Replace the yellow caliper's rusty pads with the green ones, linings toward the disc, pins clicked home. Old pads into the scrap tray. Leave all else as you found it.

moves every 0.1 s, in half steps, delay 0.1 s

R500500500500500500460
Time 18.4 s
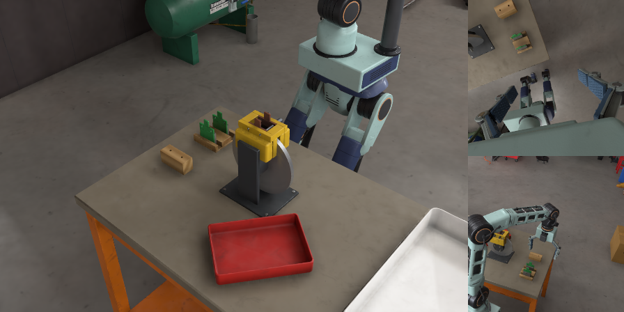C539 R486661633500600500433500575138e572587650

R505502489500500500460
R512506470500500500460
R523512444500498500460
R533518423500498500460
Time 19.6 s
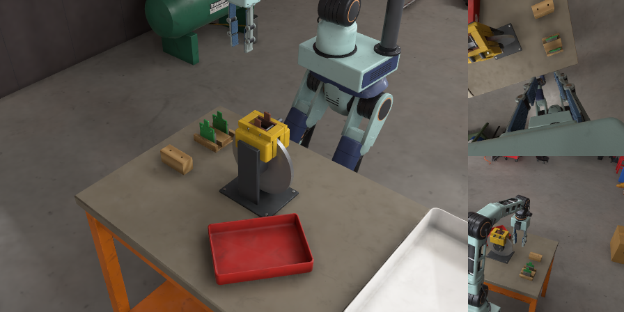C539 R506672584500600500430500571044e572588641

R540524402499496499500
R538524403
R541522403499498501500
R542522402499496501500
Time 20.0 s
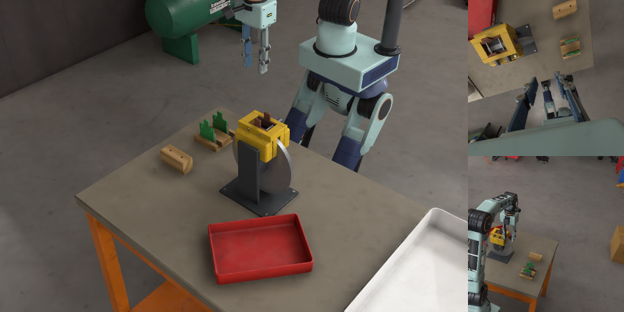C539 R514677565500600500429500570044e569590633

R540522405
R537522410499498499500
R530518426
R523512447497498500500
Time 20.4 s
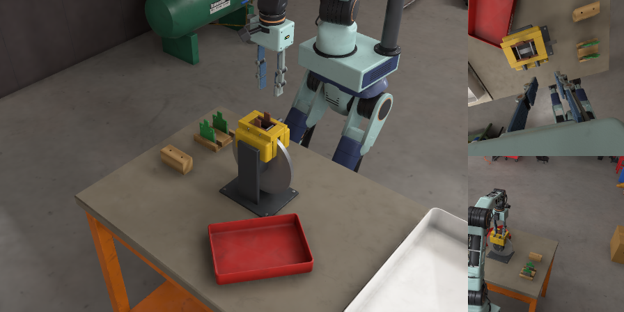C539 R523682543500600501427499569044e565596618

R512506470
hold
hold
hold
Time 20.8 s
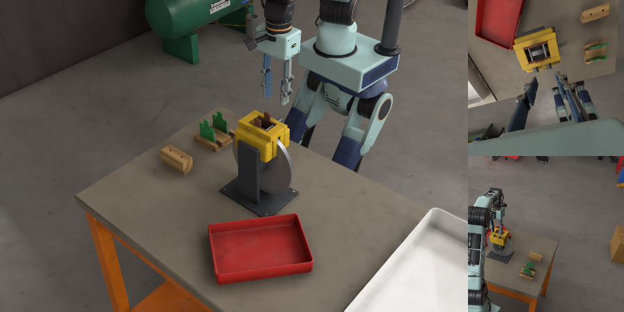C539 R525683539500600500427500568044e565597616

R500500500500500500500
R500500500
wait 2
R497518503500500500474
R496538507
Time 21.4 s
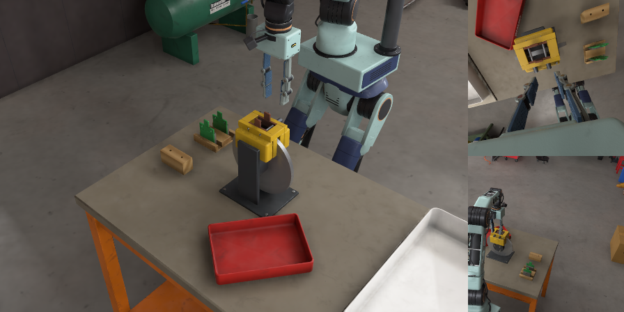C539 R525683539500600500427500568044e565597616

R492550509
R492552509500498500500
R490544504
R489528497
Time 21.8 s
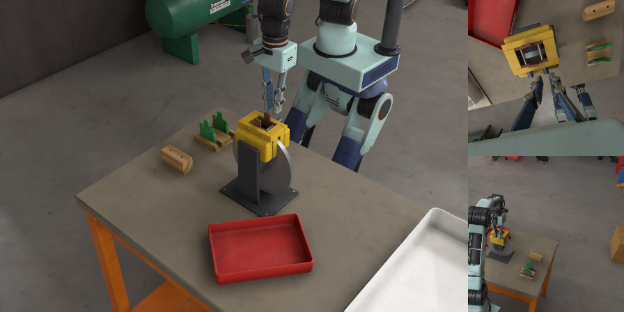C539 R523695541500600500426500568018e563598614

R487514490
R486504486
hold
R497498497
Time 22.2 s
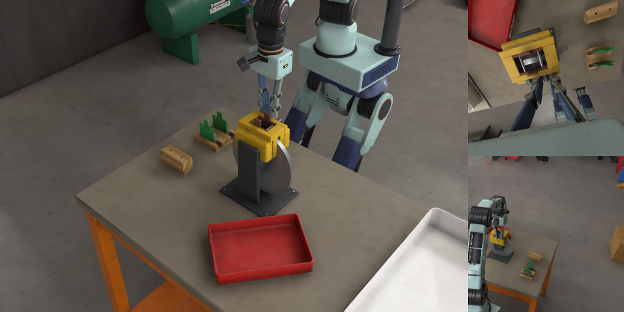C539 R521696539500600500426500568018e562600612

hold
R500500500500500500482
hold
hold
hold
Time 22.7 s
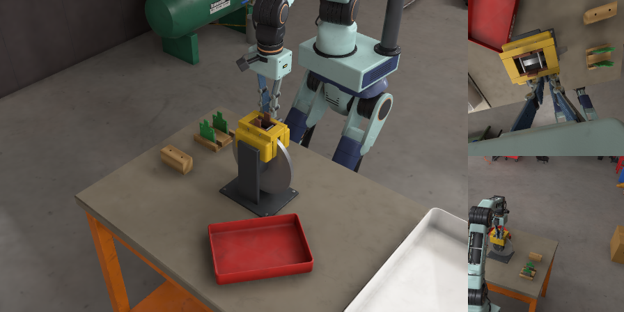C539 R520696539500600500426500568013e562600612

hold
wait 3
R507500507
R516500518
R530500532
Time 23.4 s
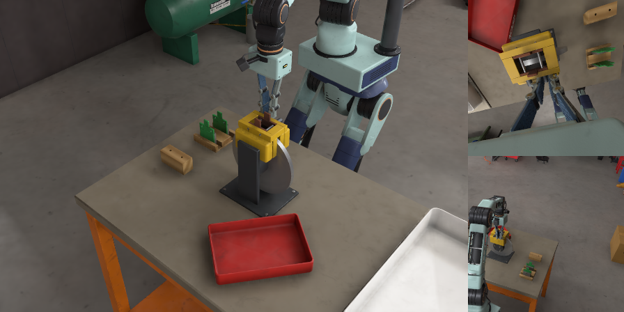C539 R520696539500600500426500568013e562599612

R542498543
R550498554
R556498560
R556500560
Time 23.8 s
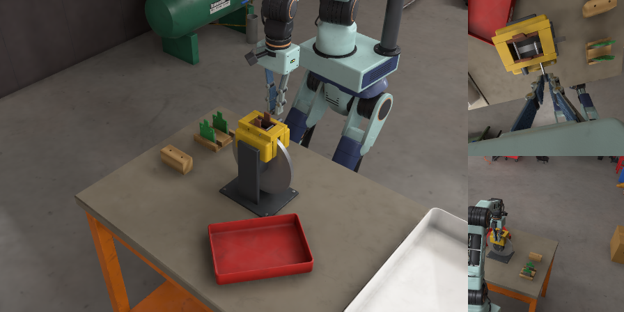C539 R527696546499600499426500568013e567595619

R546502550
R542514546
R539530543501500499500
R522560527503500497500
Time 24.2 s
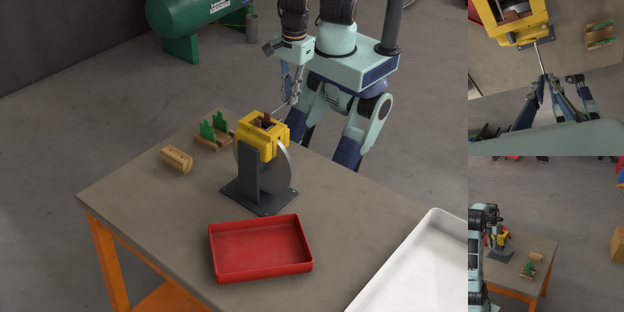C539 R538698558500600500426500568013e573590630

R504588513
R493602504504500496500
R493602504503500497500
R493602504501500499500
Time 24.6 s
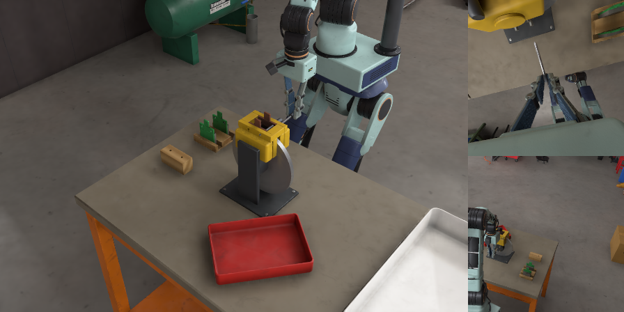C539 R540718562503600503426500568013e568594620

R493600504501500499500
R494590503
R496576501500500500500
R499566501500500500500
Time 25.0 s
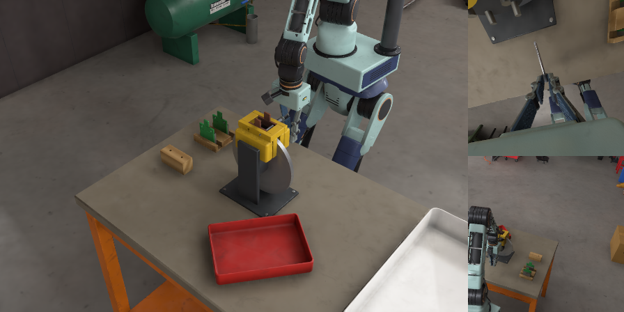C539 R539737563504600504426500568013e562600610

R499556501
R500540500
R500524500
R500514500
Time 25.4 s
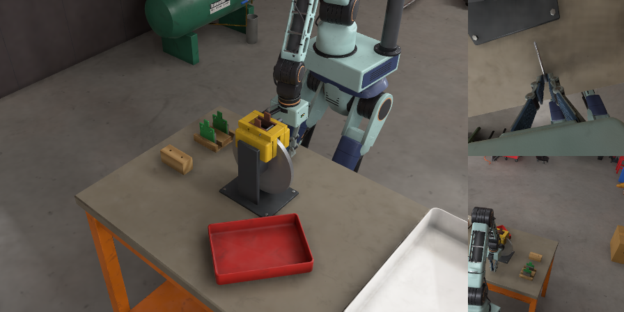C539 R538750563504600505426500568013e558607603

R500512500
hold
hold
R500500500
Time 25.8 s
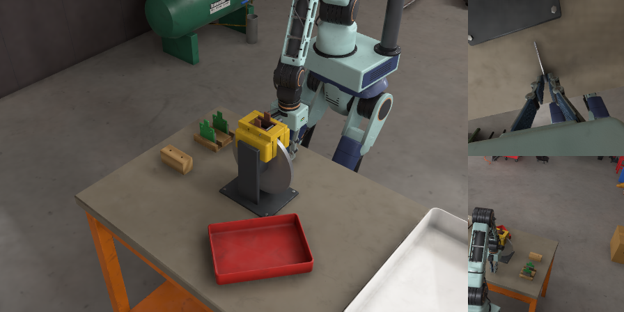C539 R538752563504600504426500568013e557608602

hold
hold
R500502500
R500504500
hold
hold
R500502500
R500500500500500500514
R500500500500500500506
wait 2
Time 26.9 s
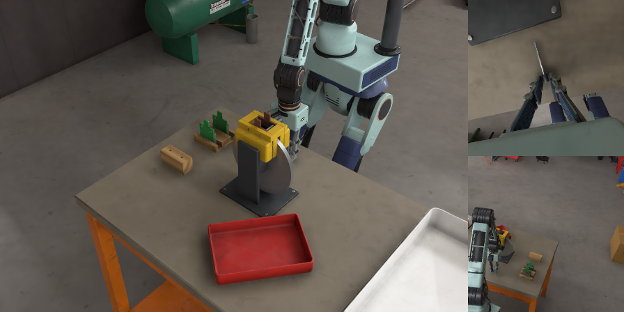C539 R538752563504600504426500568019e557608602

hold
hold
R500480500e511490508
R499458499500500500525e519478521
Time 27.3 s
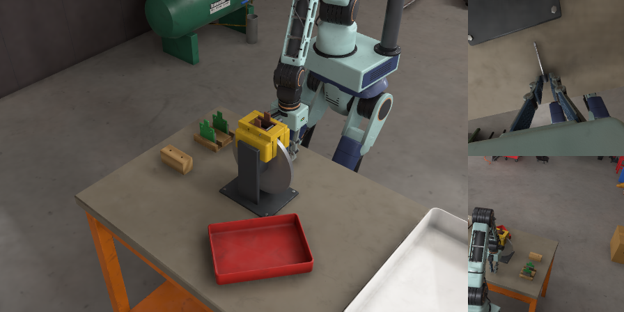C539 R538752563504600504426500568019e557608602

R499434496
R496418490
R493408482500500500500
R491404475499500501500
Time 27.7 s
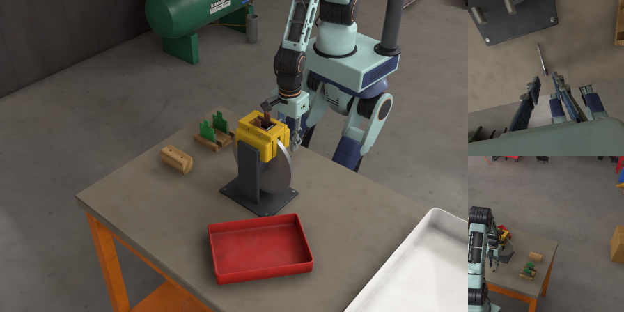C539 R538739562504600504426500568038e562601609

R488406469
R488406466499500501500
R487406462
R485408461499500501500
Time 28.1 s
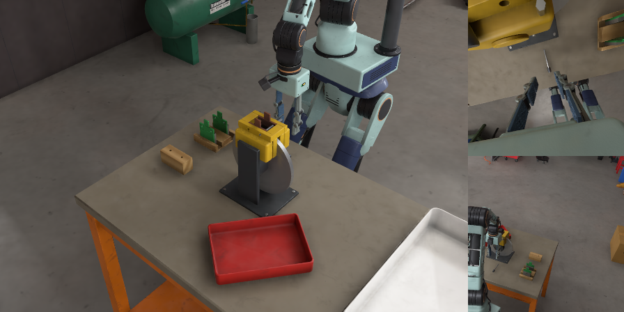C539 R535715555502600502426500568044e567595618

R482410455499500501500
R482414452499500501500
R482420449499500501500
R482430452499500501500
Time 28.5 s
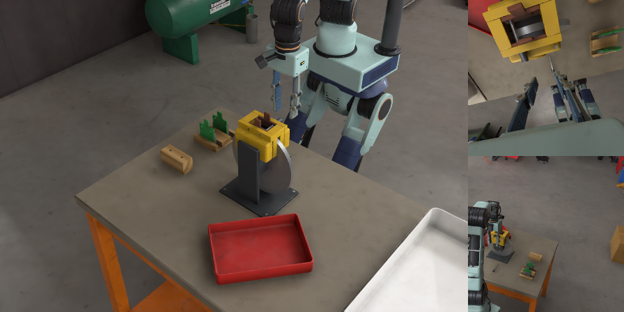C539 R532697546501600501426500568044e568595619

R485450461
R490468473
R496486485
R497496494499500501500
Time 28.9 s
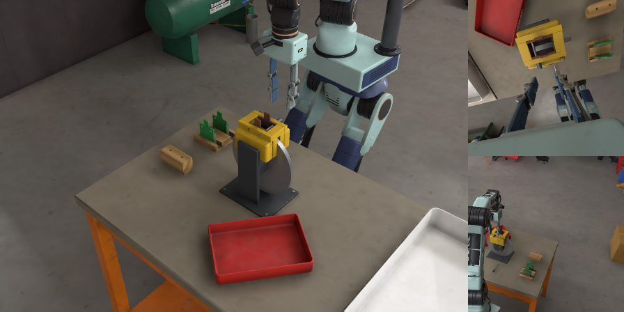C539 R529684538501600500426500568044e566597615

hold
R500500500
hold
hold
hold
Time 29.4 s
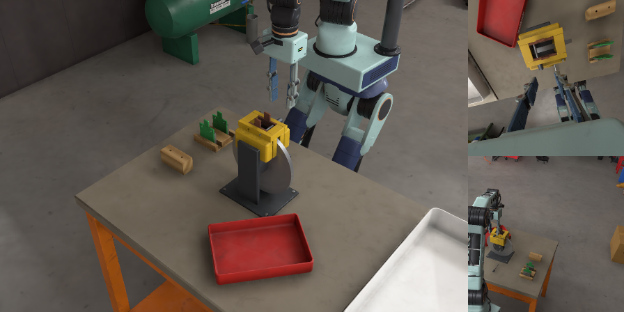C539 R529684537500600500426500568044e566597615

R501518496500500500474
R504534493
R506546491
R506548491
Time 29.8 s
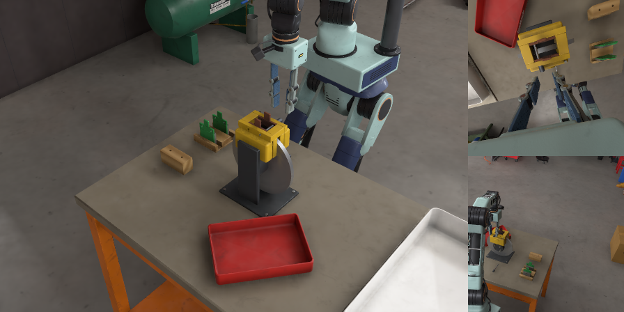C539 R530689536500600500426500568029e566598614

R501536487
R496520487
R488508486
R488502486
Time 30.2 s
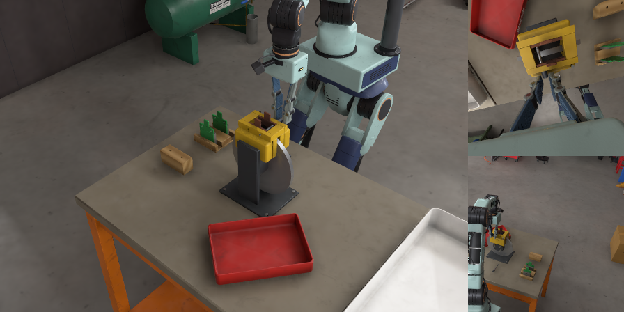C539 R529696533500600500426500568018e564600609

R491500492
R497500497
hold
R500500500500500500482
hold
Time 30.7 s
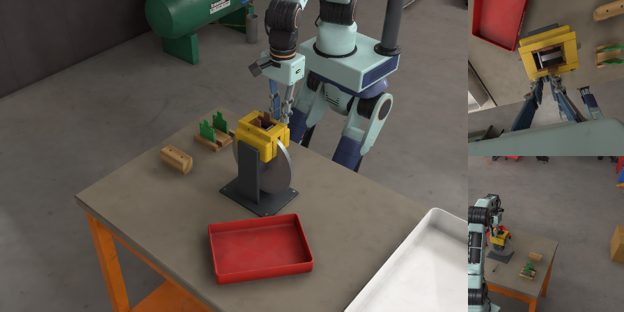C539 R528696532500600500426500568018e564601608

hold
hold
hold
hold
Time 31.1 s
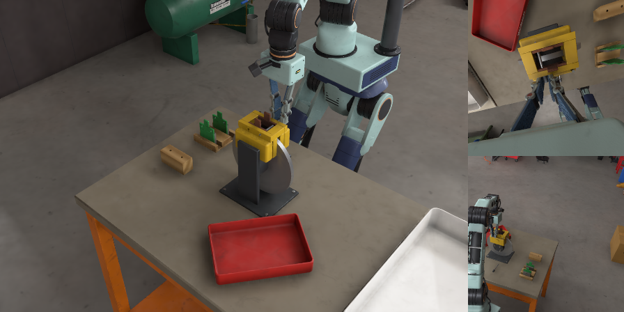C539 R528696532500600500426500568013e564601608

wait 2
R507500507
R517500517
R532498533
R543498545
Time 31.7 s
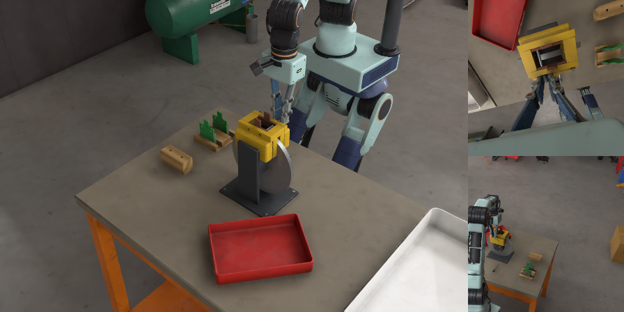C539 R530696535499600499426500568013e566599612

R552498553
R557498559
R557498559
R549502550
